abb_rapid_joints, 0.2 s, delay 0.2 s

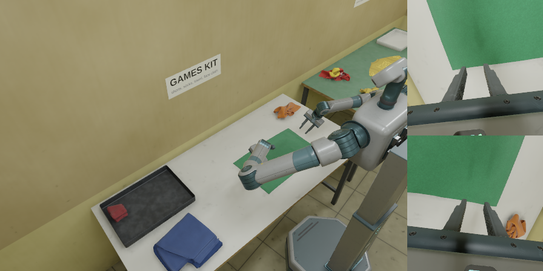R joints 36 46 -67 111 34 -72 -35, 552 -234 115, 34 6 -94, 93 11 35, 42. L joints 49 51 -85 110 38 -63 -28, 556 268 117, 34 -6 -94, -93 11 -34, 42. Torso joints 945. Base. Camera -313 1221 1625, 59 -40 -70, -61 -79 -6
T_ROB_R: MoveAbsJ [35.7,45.6,-66.9,111.0,33.9,-72.2,-34.7], vmax, fine, tool0;
T_ROB_R: g_MoveTo 42.1;
T_ROB_L: MoveAbsJ [49.1,51.2,-84.6,110.1,38.4,-62.9,-27.9], vmax, fine, tool0;
T_ROB_L: g_MoveTo 41.6;
Set_torso [945.3];
Set_base [0.0,0.0,0.0];

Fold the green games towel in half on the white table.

T_ROB_R: MoveAbsJ [46.5,33.0,-66.6,86.4,49.2,-79.5,-44.5], vmax, fine, tool0;
T_ROB_L: MoveAbsJ [58.0,37.9,-85.0,85.1,60.0,-68.5,-40.8], vmax, fine, tool0;
